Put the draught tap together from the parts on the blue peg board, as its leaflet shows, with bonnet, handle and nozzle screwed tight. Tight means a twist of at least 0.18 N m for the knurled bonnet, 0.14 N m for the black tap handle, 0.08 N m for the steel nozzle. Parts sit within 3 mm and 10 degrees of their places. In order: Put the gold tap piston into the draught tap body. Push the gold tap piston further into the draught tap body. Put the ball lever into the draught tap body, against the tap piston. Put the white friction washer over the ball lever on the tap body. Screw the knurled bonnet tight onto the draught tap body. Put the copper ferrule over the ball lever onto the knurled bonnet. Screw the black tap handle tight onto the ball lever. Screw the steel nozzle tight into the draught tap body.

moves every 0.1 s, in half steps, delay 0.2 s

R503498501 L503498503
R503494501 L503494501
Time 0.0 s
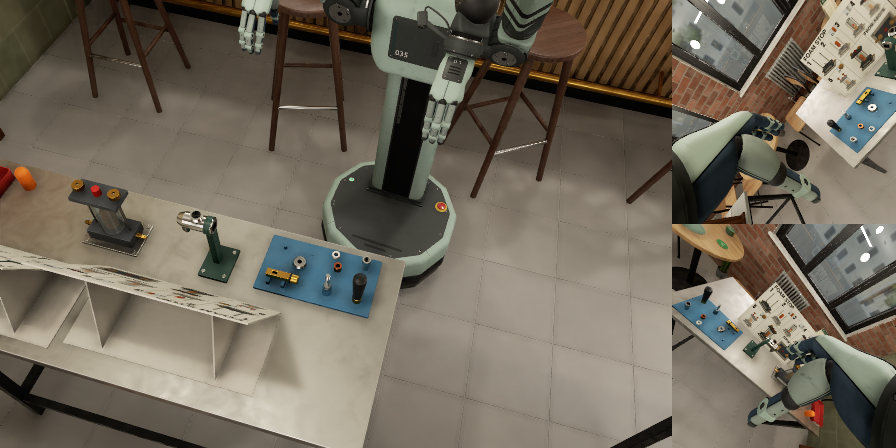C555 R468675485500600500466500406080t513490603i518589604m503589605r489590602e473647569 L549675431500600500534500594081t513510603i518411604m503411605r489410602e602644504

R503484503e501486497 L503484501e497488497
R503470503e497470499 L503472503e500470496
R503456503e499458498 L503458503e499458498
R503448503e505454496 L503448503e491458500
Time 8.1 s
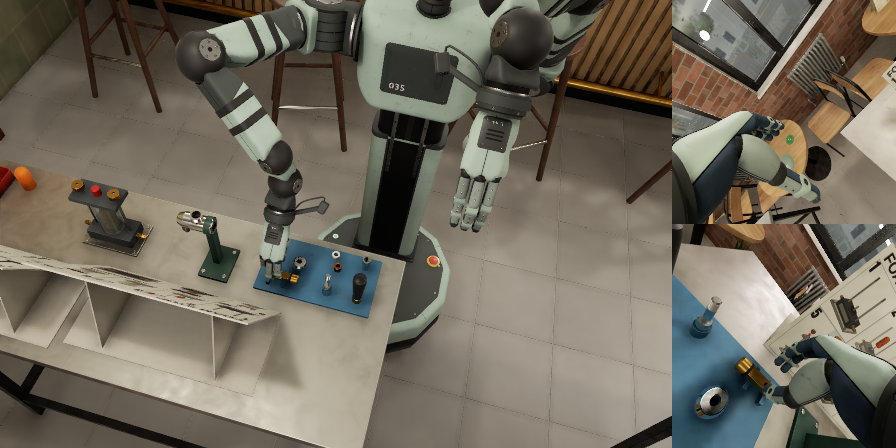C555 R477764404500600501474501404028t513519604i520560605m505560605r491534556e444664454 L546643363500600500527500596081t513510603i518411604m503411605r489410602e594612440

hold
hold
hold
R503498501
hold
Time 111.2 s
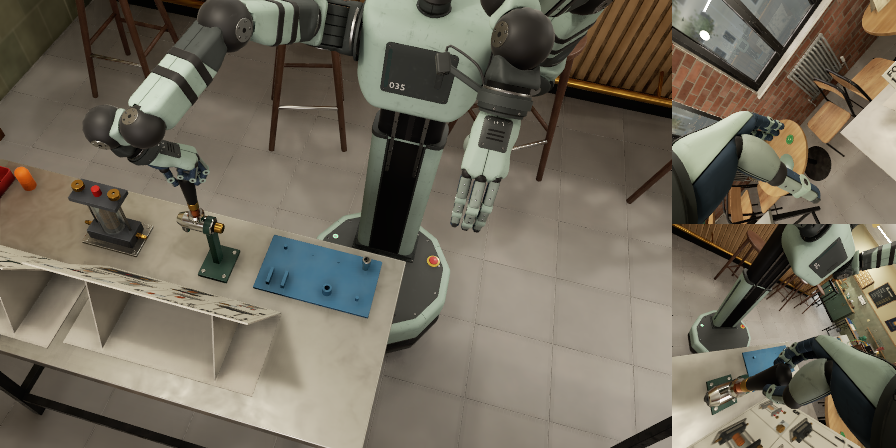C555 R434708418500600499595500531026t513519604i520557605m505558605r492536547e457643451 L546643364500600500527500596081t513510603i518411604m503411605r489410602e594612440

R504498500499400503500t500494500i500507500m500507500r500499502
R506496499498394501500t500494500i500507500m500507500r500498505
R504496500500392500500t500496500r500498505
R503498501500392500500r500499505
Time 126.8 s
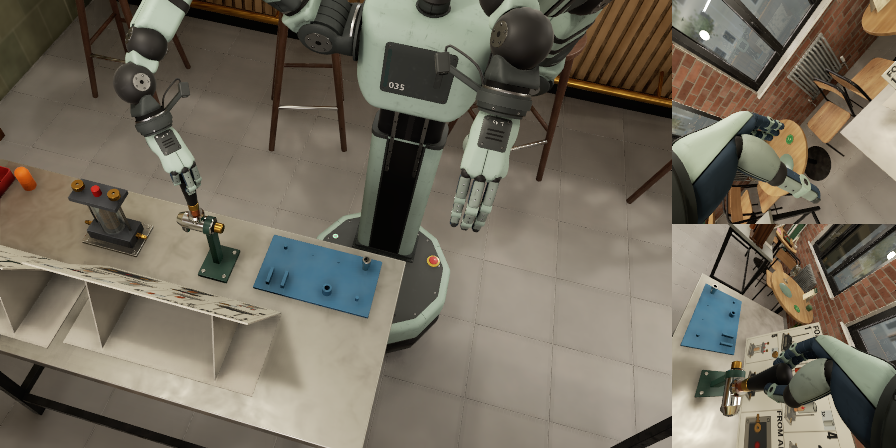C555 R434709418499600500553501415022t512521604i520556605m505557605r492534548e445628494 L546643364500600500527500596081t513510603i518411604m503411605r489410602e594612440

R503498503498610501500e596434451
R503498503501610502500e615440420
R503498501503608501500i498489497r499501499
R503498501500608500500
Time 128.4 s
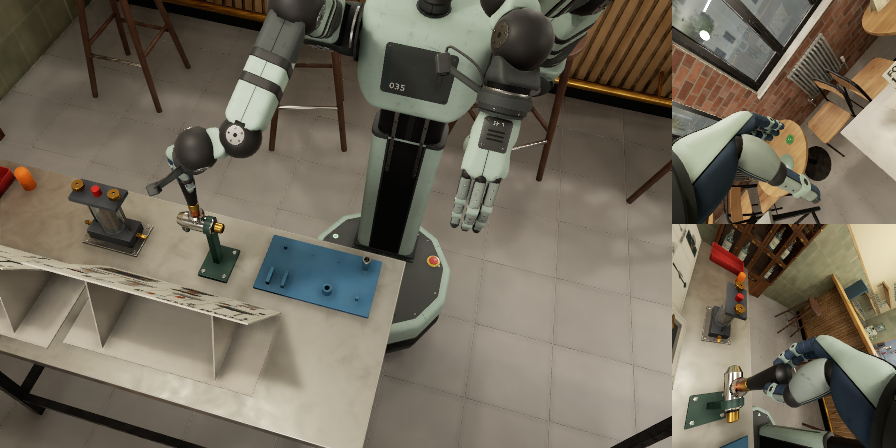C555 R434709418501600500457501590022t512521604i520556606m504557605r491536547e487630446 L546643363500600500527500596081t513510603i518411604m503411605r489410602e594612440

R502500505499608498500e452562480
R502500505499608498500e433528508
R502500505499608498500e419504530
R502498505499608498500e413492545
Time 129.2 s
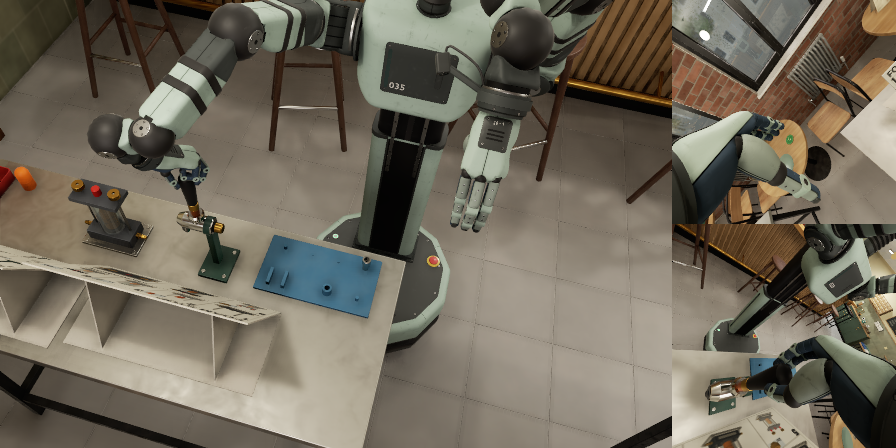C555 R434709418500600499592501540022t512521604i520556605m504557605r491536547e462644447 L546643364500600500527500596081t513510603i518411604m503411605r489410602e594612440

R503498503500514500500
hold
hold
R503498503500496500500t501513497i499492498m501493498
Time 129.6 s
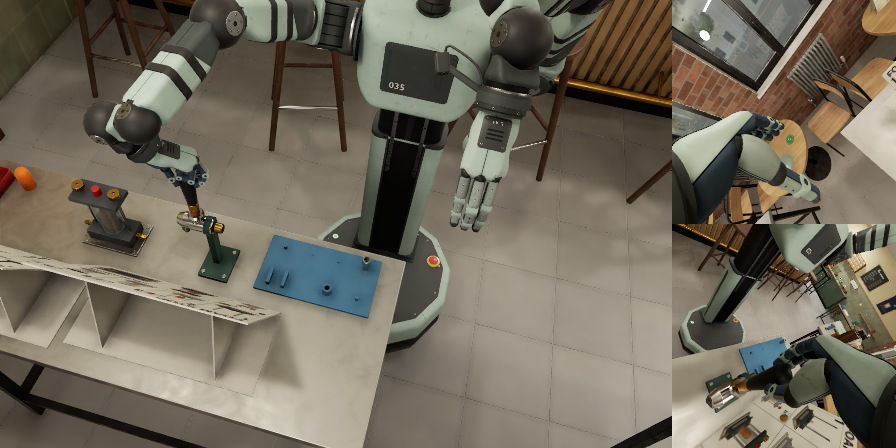C555 R434709418500600499599501516022t511521604i520556605m504557605r491536547e453644453 L546643363500600500526500596081t513510603i518411604m503411605r489410602e594612440

R503498503500494500500t500505499i500497499m500498499
R503498503500494500500t500499500i500501500m500501500
R503498503500490500500
R503500503500470500500t500499500i499501500m500501500
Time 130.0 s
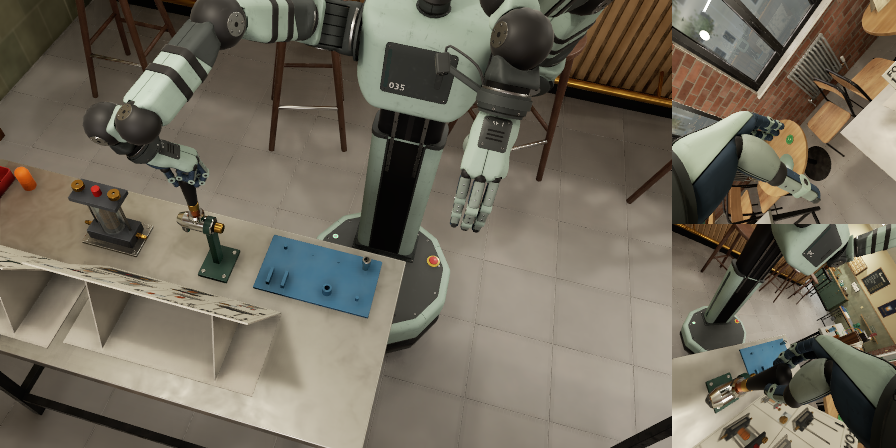C555 R434709418500600499598500518024t511521604i520556606m505558605r491536547e454644453 L546643364500600500527500596081t513510603i518411604m503411605r489410602e594612440

R501498502501446502500m500501500
R502498499501420502500t500497500i500503500m500503500
R502498499500402500500t500494500i500508500m500506500r500499502
R503498501500394500500t501494500i500508500m500507500r500499504
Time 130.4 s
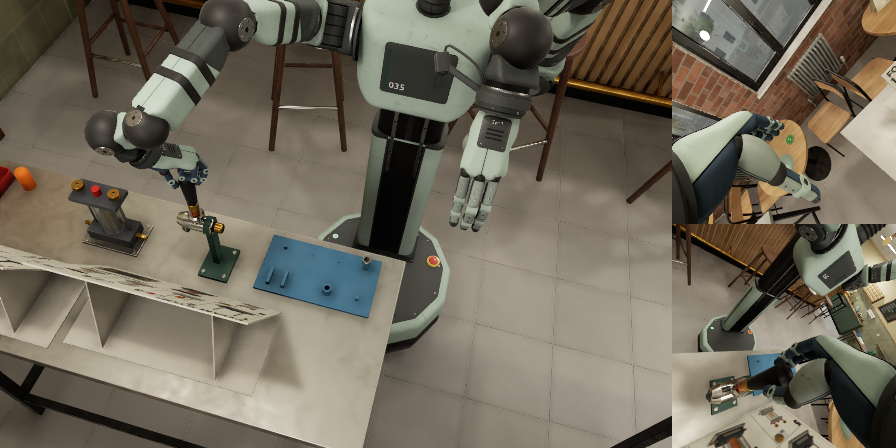C555 R433709418500600499589500546027t512519604i520559606m504560606r491536547e458643450 L546643364500600500527500596081t513510603i518411604m503411605r489410602e594612440

R503496501500394500500i500505500m501504500r500499504
R504496500498394501500r501499505
R505496502498394501500r501499504
R503496503499394503500r500499504
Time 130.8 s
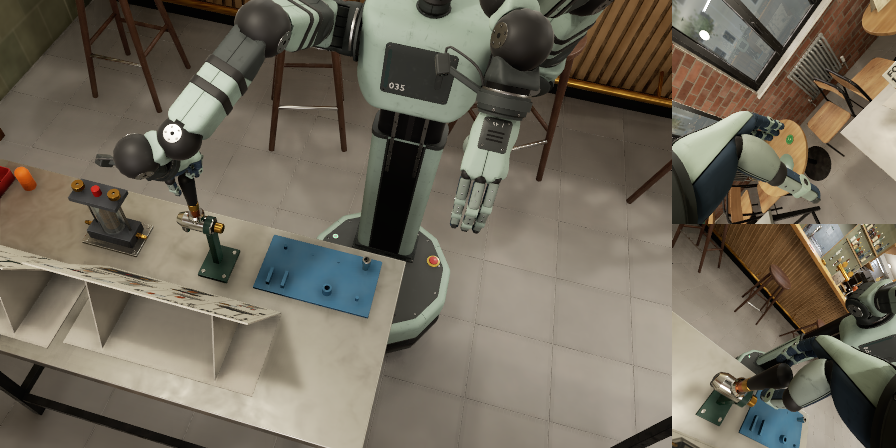C555 R433709417501600500531500595040t512514604i520566606m505567606r491535551e473639443 L546644363500600500527500596081t513510603i518411604m503411605r489410602e594612440

R503498501501394502500
R502498499500394500500
R502498499500394500500
R503498501498394501500e549462537
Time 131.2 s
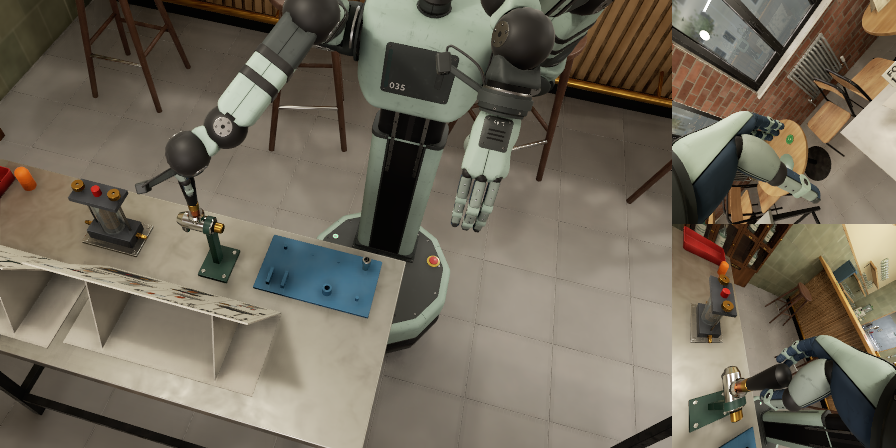C555 R434709418501600500453500588041t512513604i520566606m505567606r491533555e493632443 L546643364500600500527500596081t513510603i518411604m503411605r489410602e594612440

R503498501498394501500e508448553
R499498503498394501500e472440565
R499498503500392500500
R501500502500392500500
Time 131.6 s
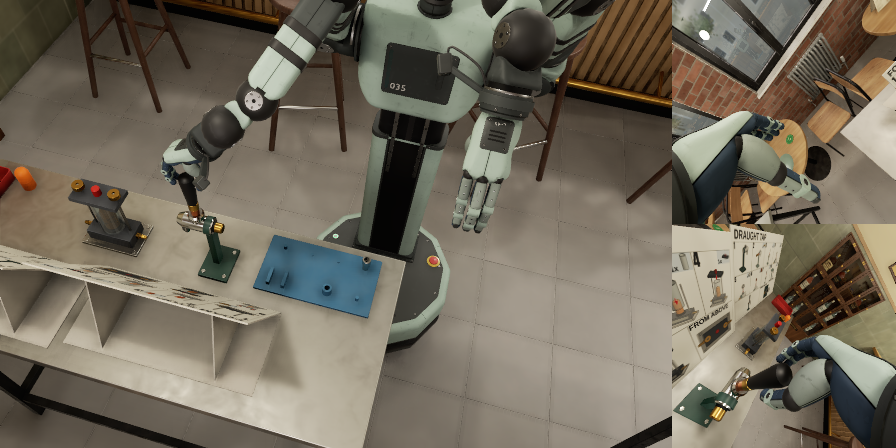C555 R434709417501600500404501528041t512513604i520566606m505567606r491533555e503623452 L546643363500600500527500596081t513510603i518411604m503411605r489410602e594612440

R501500502500394500500
R503498501498394501500
R501498502498392501500
R500500504500392500500
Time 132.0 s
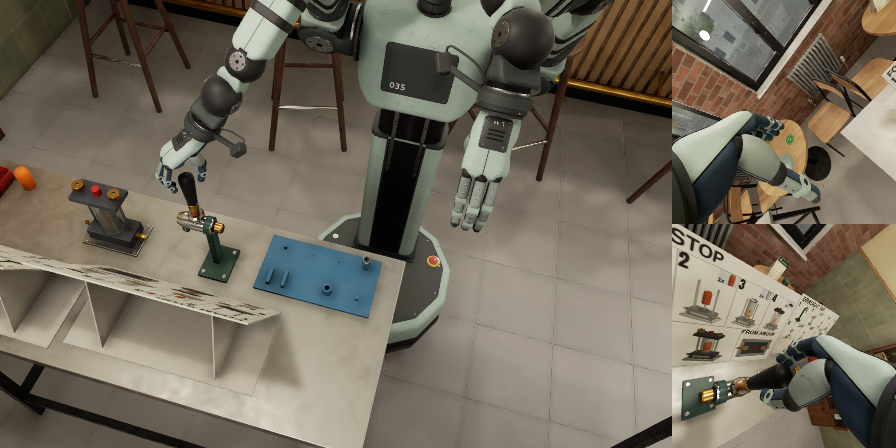C555 R434709418501600501413501451041t512513604i520566606m505567606r491533555e496613465 L546643364500600500527500596081t513510603i518411604m503411605r489410602e594612440

R500500504500394500500
R500498504500392500500
R499498503500392500500
R502498504500392500500
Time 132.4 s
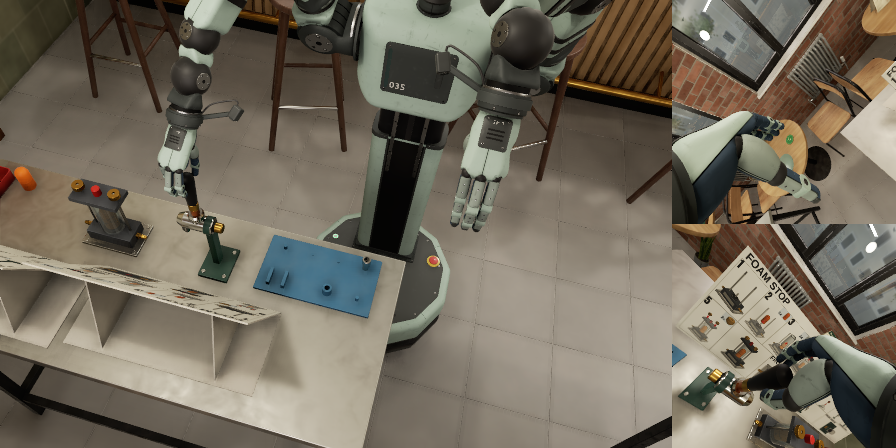C555 R434709418500600501473501404041t512513604i520566606m505567606r491533555e475611478 L546643364500600500527500596081t513510603i518411604m503411605r489410602e594612440

R503498503500392500500
R502498504500392500500
R502498504500394500500
R502500504499394498500
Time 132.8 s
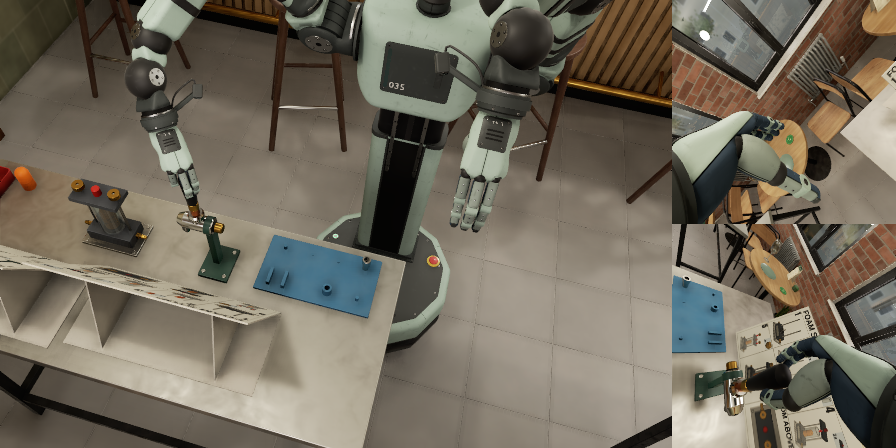C555 R434709418500600501551501414041t512513604i520566606m505567606r491533555e458620481 L546643364500600500527500596081t513510603i518411604m503411605r489410602e594612440

R502500504499394498500
R502500504500394500500
R501498502501394502500
R501498502501394502500e483568457
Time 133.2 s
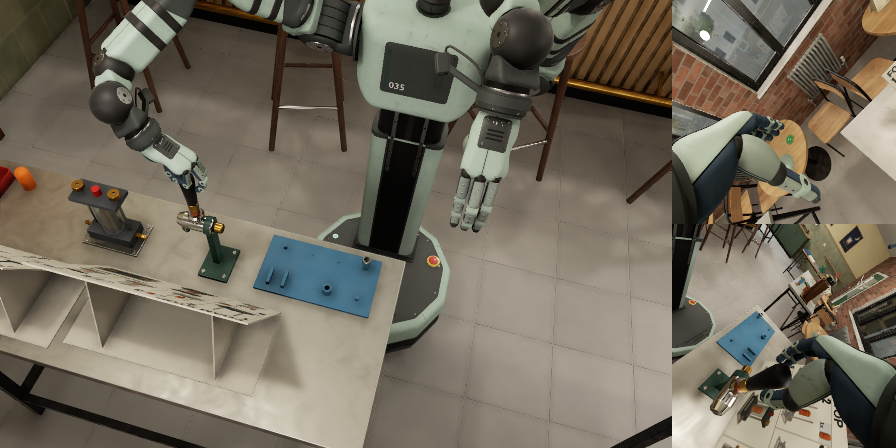C555 R434709418500600499597500477041t512513604i520566606m505567606r491533555e445634474 L546643364500600500527500596081t513510603i518411604m503411605r489410602e594612440

R502498504501396502500
R505498502500394500500e531514442
R505498502502396499500e551490438
R507496501503410501500e556482444
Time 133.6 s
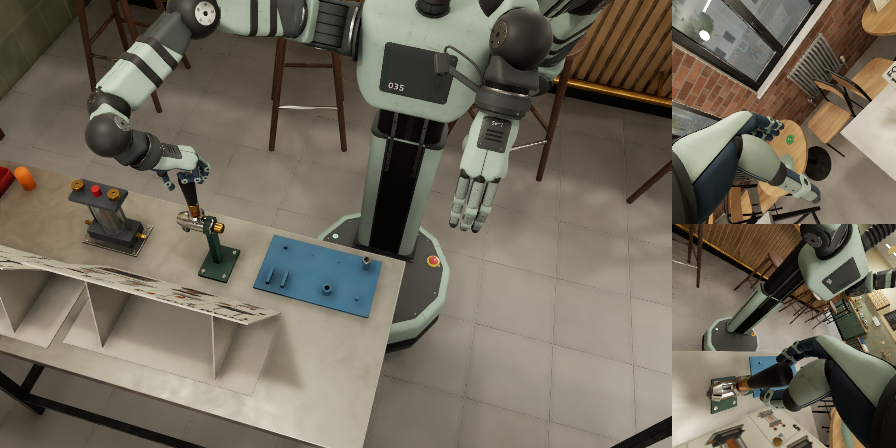C555 R433709417500600499585501553041t512513604i520566606m505567606r491533555e441648465 L546643363500600500527500596081t513510603i518411604m503411605r489410602e594612440

R505496502501432502500e551482458
R503498503500462500500
hold
hold
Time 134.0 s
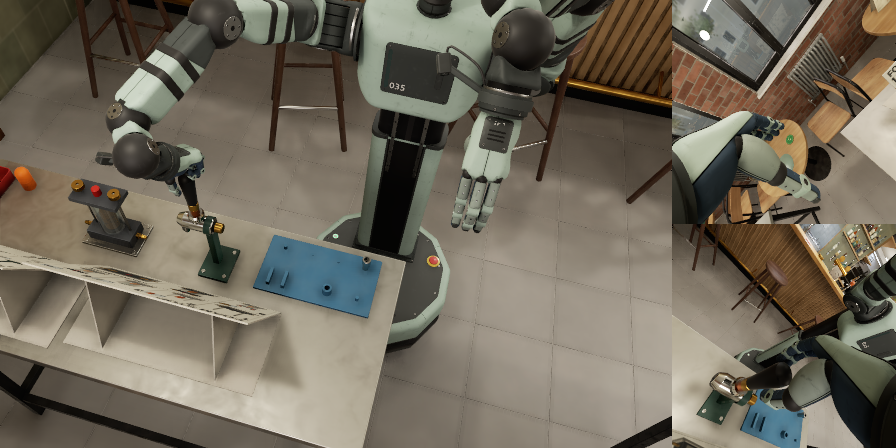C555 R434709417500600500540500592041t512513604i520566606m505567606r491533555e452644454 L546643363500600500527500596081t513510603i518411604m503411605r489410602e594612440

hold
Rt500502500i500497500m500498500
R503498503498504501500t500505500i500494500m500494500e507496497
R504498505498506501500e507494497
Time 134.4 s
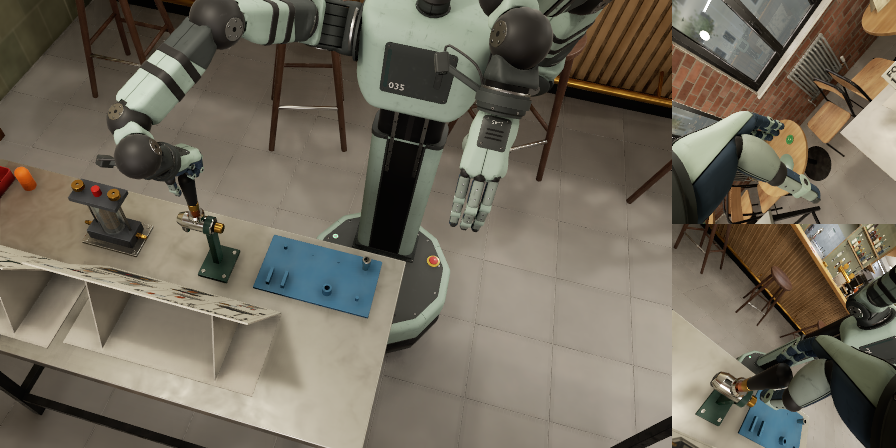C555 R434709417501600500538500592040t512513604i520566606m505566606r491533555e453644454 L546643364500600500527500596081t513510603i518411604m503411605r489410602e594612440

R504498505501506502500t500504500i500494500m500494500e504496498
R504498505500506500500t500504500i500494500m500494500
R503498503500512500500t500504500i500493500m500494500
R502498504500530500500t500504500i500493499m500499499
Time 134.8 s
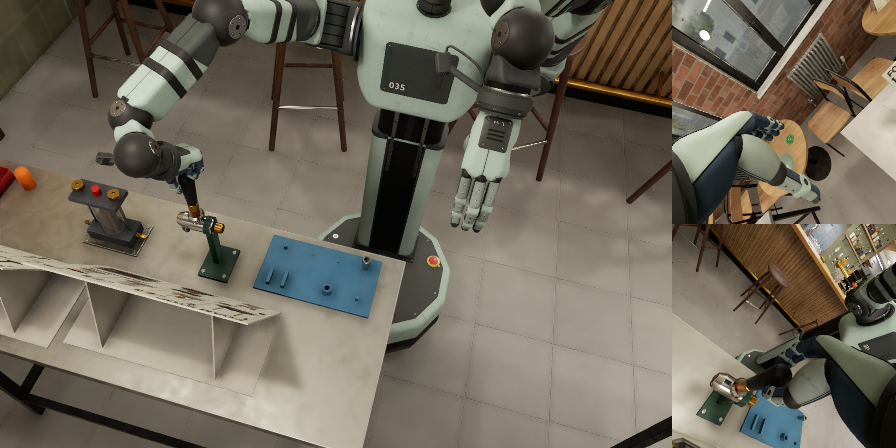C555 R434709418500600500542500591029t513518604i520559606m505560606r491533555e455642454 L546643364500600500526500596081t513510603i518411604m503411605r489410602e594612440

R502498504500550500500t501506499i499496499m500496498
R502500504500570500500t503518495i498491497m499490496r500501498
R503500503500586500500t504529489i498486495m499484494r500500497
R503498503498592501500t505530488i498484494m499483493
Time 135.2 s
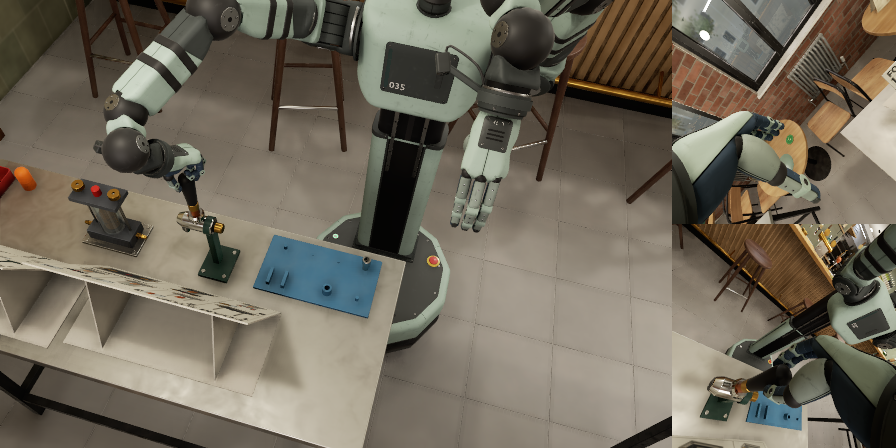C555 R434709418500600500565500576024t512520605i520556606m506558605r491534555e451642457 L546643364500600500527500596081t513510603i518411604m503411605r489410602e594612440

R503496503498594501500t504531488i498482494m500482493r500500498
R503496503500594500500t504530488r500500498
R503498503500594500500r500500498
R503498503500594500500t505530487i496484494m498482492r500500498
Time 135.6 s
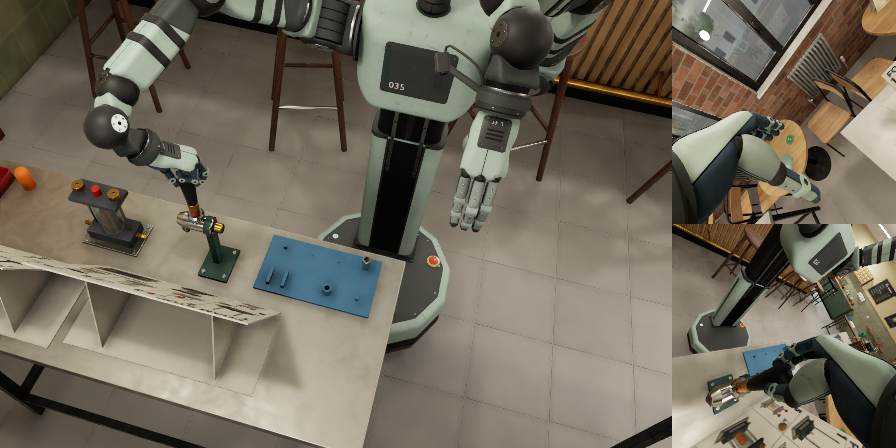C555 R434709418500600500599500517021t512522604i521554605m506557605r491534552e445639469 L546643364500600500527500596081t513510603i518411604m503411605r489410602e594612440

R503498503500594500500
R503498503501594502500t506531487r500501498
R503498503501594502500
R503498503500594500500
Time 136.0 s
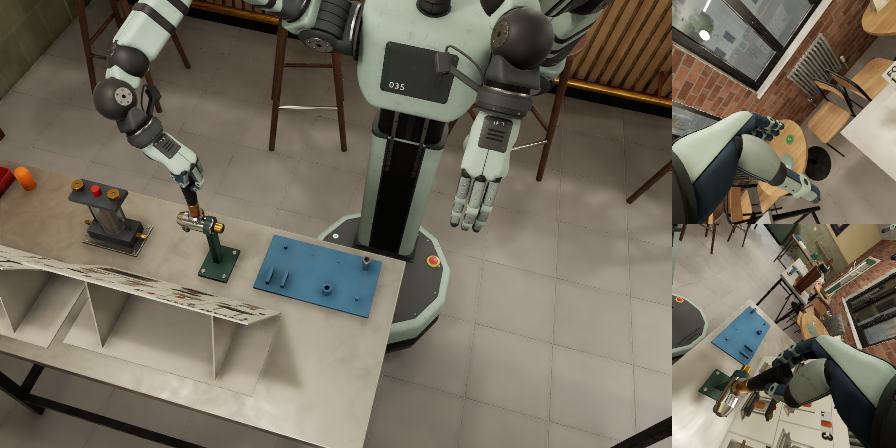C555 R434709418500600500586500449021t512522604i521554606m505557605r491534550e443632484 L546643364500600500527500596081t513510603i518411604m503411605r489410602e594612440

R503496503500594500500r500501498
R503496503501594502500e537462525
R503496503501594502500e557452494
R503496503501594502500e578446463
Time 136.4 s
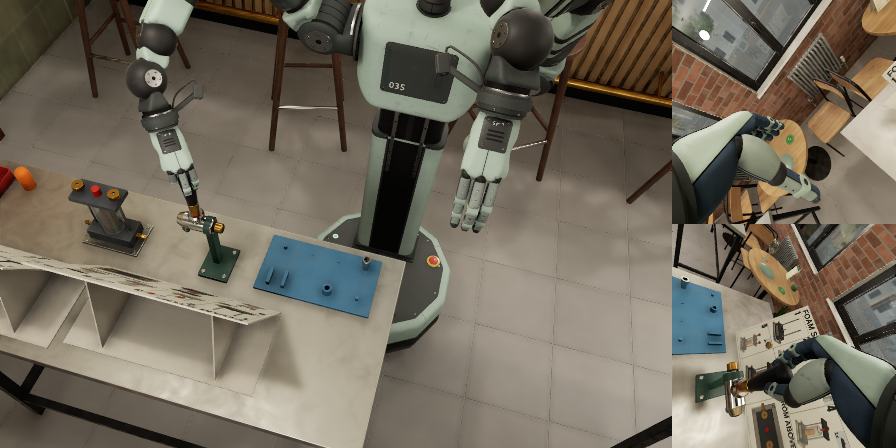C555 R434709418501600501533500406021t512522604i521554606m504557605r491535548e447625496 L546643363500600500526500596081t513510603i518411604m503411605r489410602e594612440

R503498503501594502500e593446439
R503498503501594502500
R503498503501594502500
R503498503500594500500t504530487i496482493r500501500
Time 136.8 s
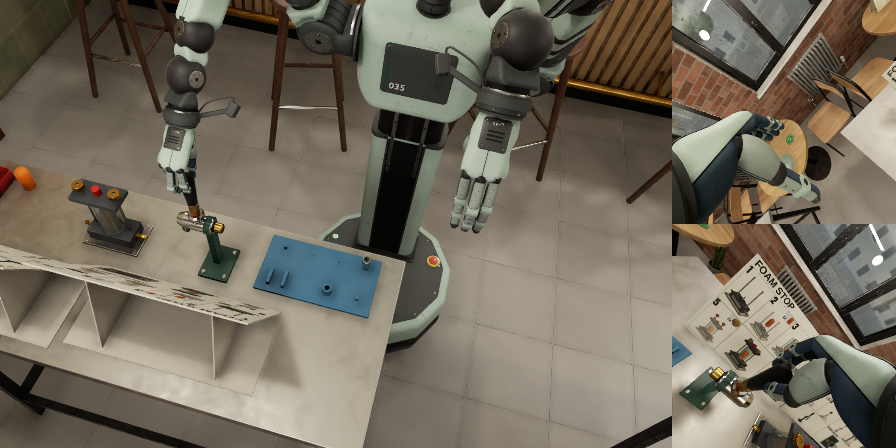C555 R434709418500600501464501407021t513522604i521555606m504557605r491536547e462614491 L546644363500600500526500596081t513510603i518411604m503411605r489410602e594612440

R502498504500594500500
R502498504503594501500
R503498503503594501500
R503498503500588500500
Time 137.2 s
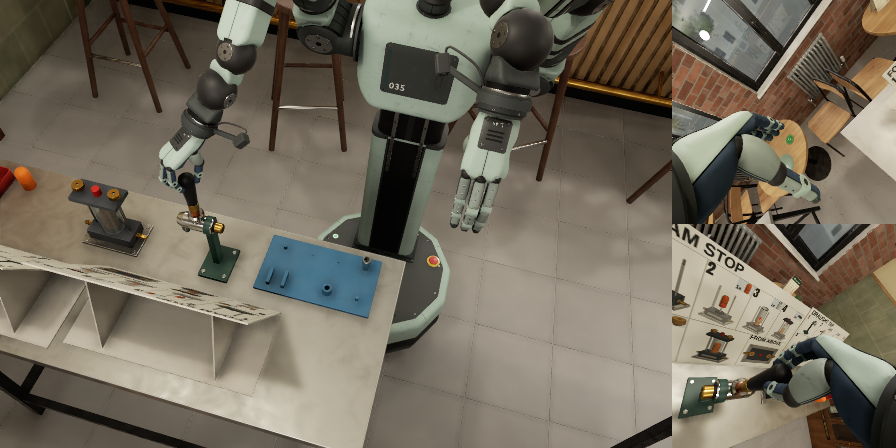C555 R434709418501600500413501451021t515522604i520555606m504556605r491536547e479611477 L546643363500600500527500596081t513510603i518411604m503411605r489410602e594612440

R504498505500578500500
R504498505502564499500
R503498503502552499500t500527489i498483494m501485494
R504498505500546500500t500530487i497482493m501484493
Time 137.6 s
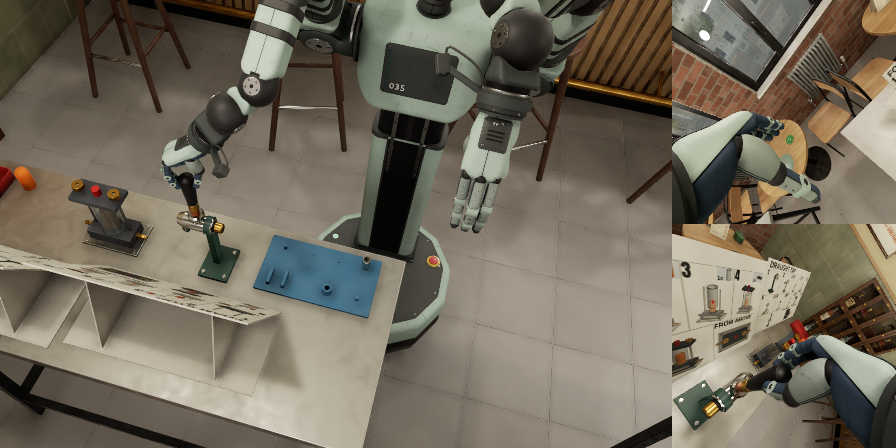C555 R434709418500600500401500511021t515522604i520555606m504556605r491536547e489615463 L546643363500600500527500596081t513510603i518411604m503411605r489410602e594612440

R504498505500546500500t500527489i497484494m500486494
R503498503500546500500
R503498503502544499500t501530487i497482493m499484493
R503498503502544499500
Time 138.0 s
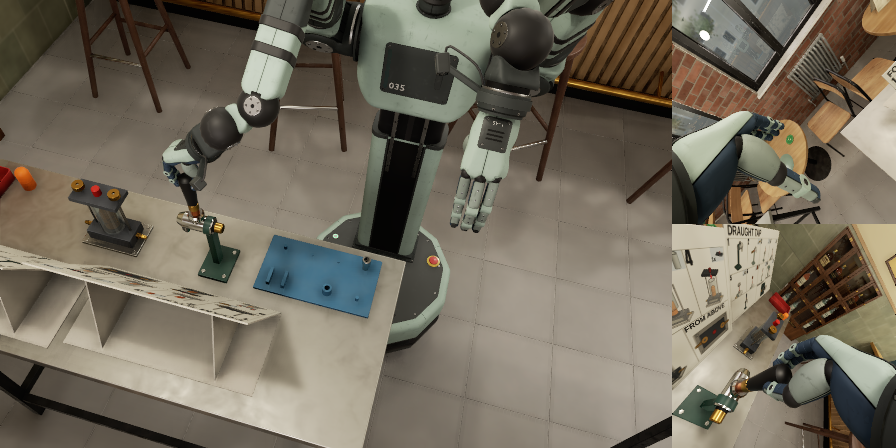C555 R434709418500600500411500545021t514522604i520555606m505556605r491536547e489620456 L546643363500600500527500596081t513510603i518411604m503411605r489410602e594612440

R504498505500546500500
R504498505500546500500
R504498505499544498500
R504498505499544498500
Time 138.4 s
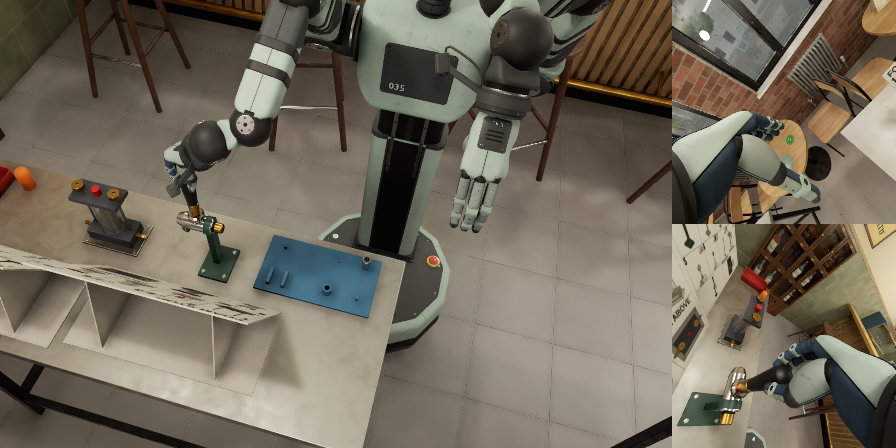C555 R434709418500600500431500572021t512522604i520554606m504556605r491536547e488626450 L546643363500600500527500596081t513510603i518411604m503411605r489410602e594612440

R506498504500544500500
R506498504500534500500
R506498504499522498500
R509498505501516497500
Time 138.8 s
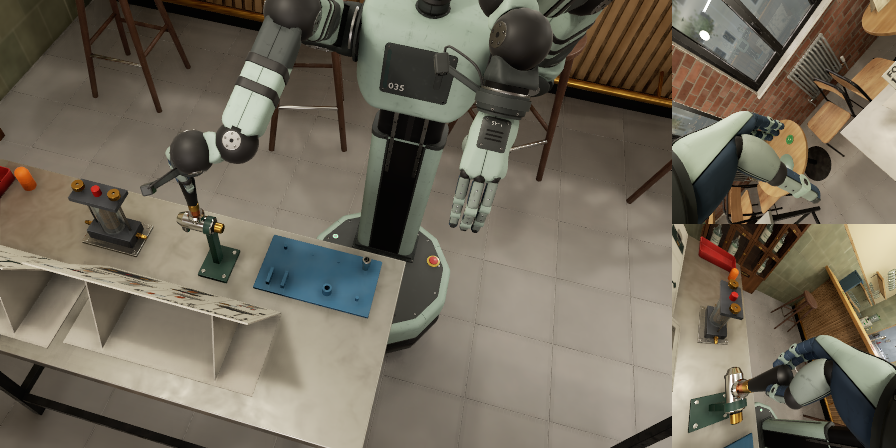C555 R433709417499600500457500590021t509521604i520554605m504557606r491536547e486632445 L545643363500600500527500596081t513510603i518411604m503411605r489410602e594612440

R509498505502514499500t509531488i498484494m501483493
R508496503500514500500
R508496503499514498500
R506498504499516498500t510531487
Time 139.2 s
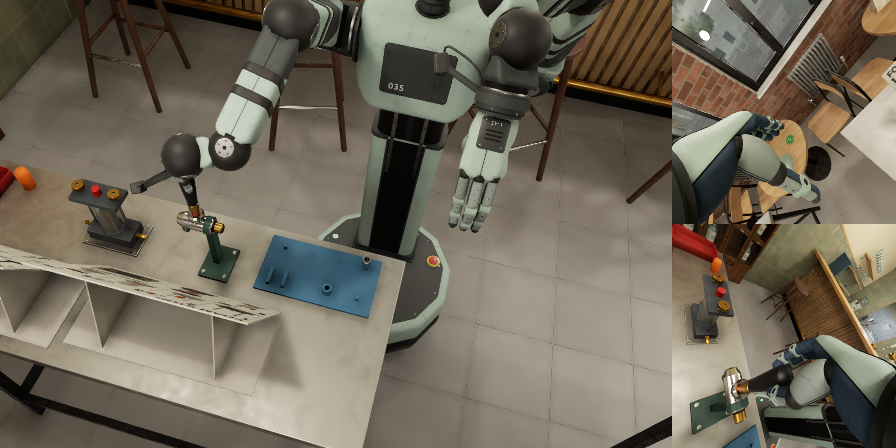C555 R433709418500600500469500595021t508521604i520553605m506557606r491536547e485635442 L545643363500600500527500596081t513510603i518411604m503411605r489410602e594612440

R506498504500516500500
R506496504500514500500t512532487
R505498502500498500500
hold
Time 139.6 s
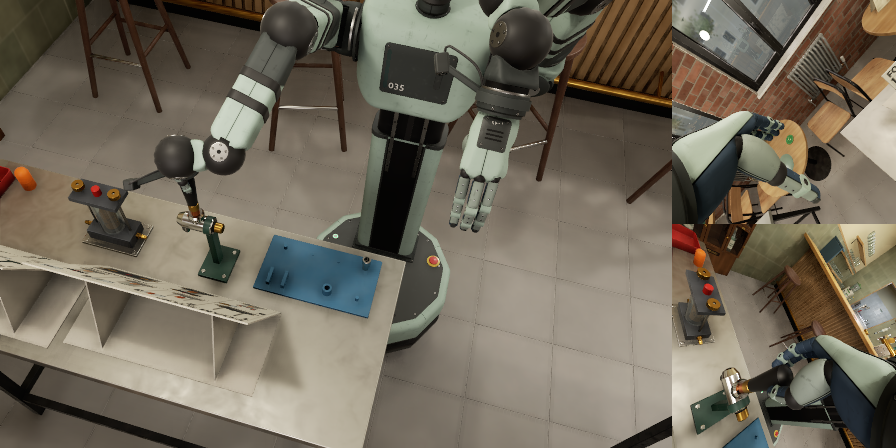C555 R433709418499600500480500598021t507521604i521552605m508557606r491536547e485638441 L546643363500600500527500596081t513510603i518411604m503411605r489410602e594612440

hold
Rt512532486m497482492
hold
Rt511526491i497488495m498485494
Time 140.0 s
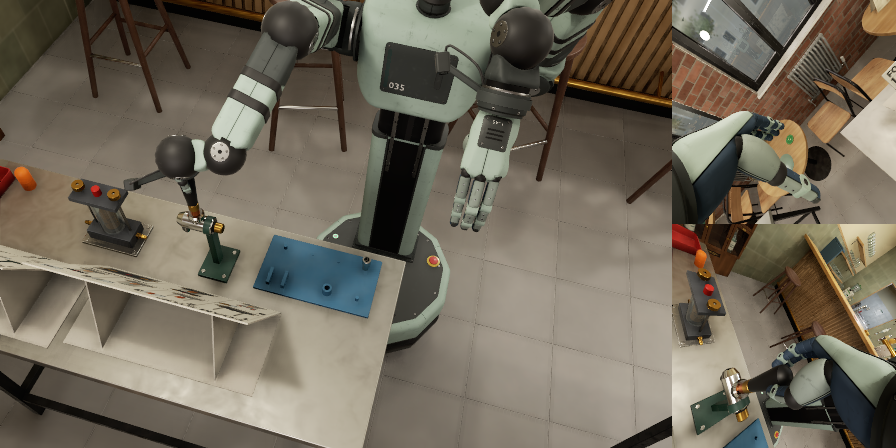C555 R433709418499600500478500598021t509521604i521552605m508557606r491536547e485638440 L546643364500600500527500596081t513510603i518411604m503411605r489410602e594612440

R506496504t504510498i498495498m500494498
Rt500499500i500501500m501500500
R505496502
Rt500499500m500501500
Ri500501500
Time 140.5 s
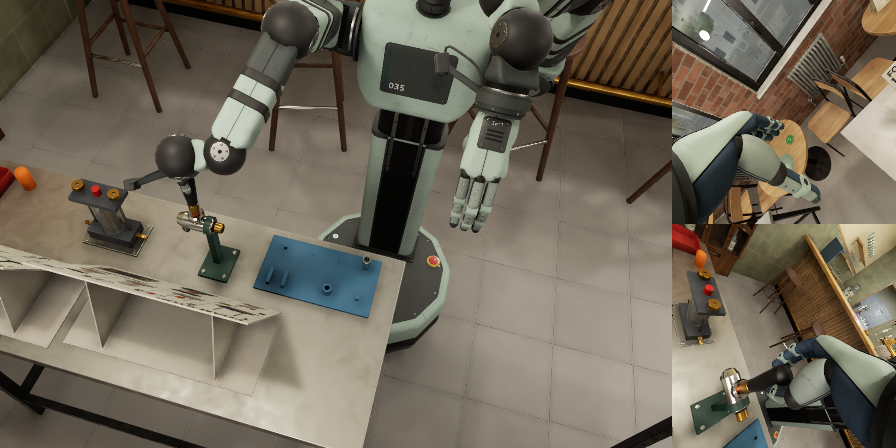C555 R433709418499600500478500598023t509520604i521553605m507558606r491536547e485638441 L546643363500600500527500596081t513510603i518411604m503411605r489410602e594612440

R503498503t500498500i500502500m500502500
Rt501495499i500507499m500505499r500499502
Rt502493500i499512499m499508499r500499504
Rt503495500m498505499r500499504
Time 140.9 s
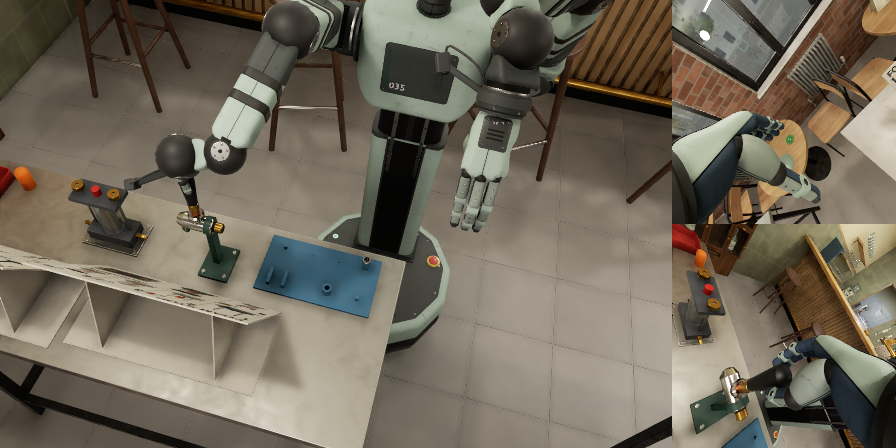C555 R434709418500600500478500598028t509518604i522556605m508561606r491536547e485638441 L546643364500600500527500596081t513510603i518411604m503411605r489410602e594612440

Ri499505501m498502500r500499505
Rt502500500r500499504
Ri499499500r500499504
hold
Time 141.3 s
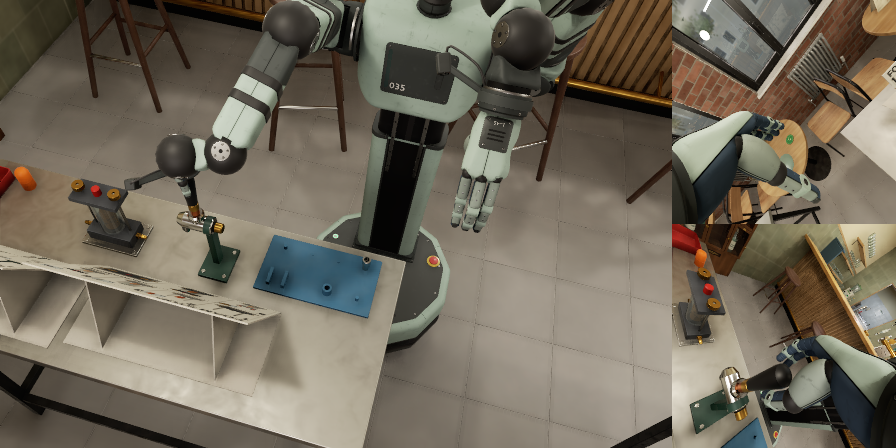C555 R434709418500600500478500597042t512512604i521567605m506566605r491535552e485638441 L546643363500600500526500596081t513510603i518411604m503411605r489410602e594612440

R500500504
hold
hold
hold
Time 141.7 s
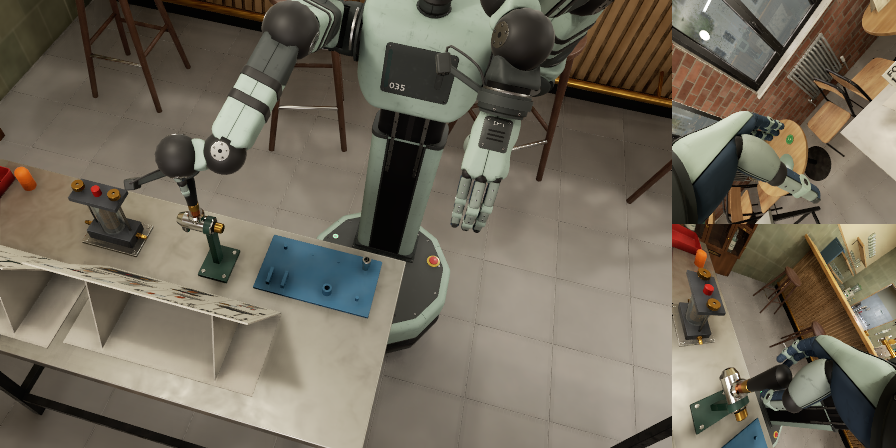C555 R433709418500600500478500597041t512513604i520566605m505566605r491534555e485638441 L546643363500600500527500596081t513510603i518411604m503411605r489410602e594612440

R501478502
R503460501
R516458502499492503500
R530466504499480503500
R554478504498462505500
